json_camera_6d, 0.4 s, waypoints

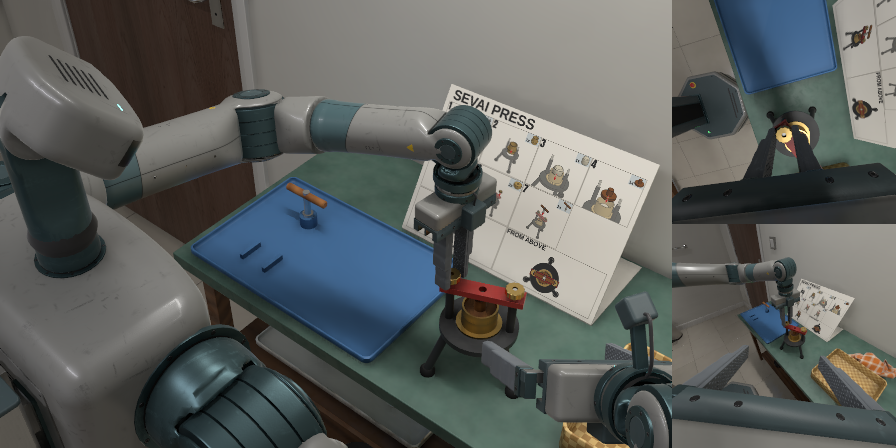R 232 141 922, -15 -7 99, 99 4 15, 128. L 181 78 1348, 4 76 65, 74 -46 49, 29. Base. Camera 1133, -4 -76 -65
{"right": {"position": [0.232, 0.141, 0.922], "rotation": [0.047, -0.997, -0.067, 0.988, 0.037, 0.149], "gripper": 0.128}, "left": {"position": [0.181, 0.078, 1.348], "rotation": [-0.666, -0.461, 0.586, 0.745, -0.455, 0.488], "gripper": 0.029}, "base": [0.000, 0.000, 0.000]}

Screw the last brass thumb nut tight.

{"right": {"position": [0.232, 0.141, 0.923], "rotation": [0.047, -0.997, -0.066, 0.988, 0.037, 0.149], "gripper": 0.128}, "left": {"position": [0.181, 0.078, 1.349], "rotation": [0.074, -0.647, 0.759, 0.996, 0.017, -0.083], "gripper": 0.019}, "base": [0.000, 0.000, 0.000]}
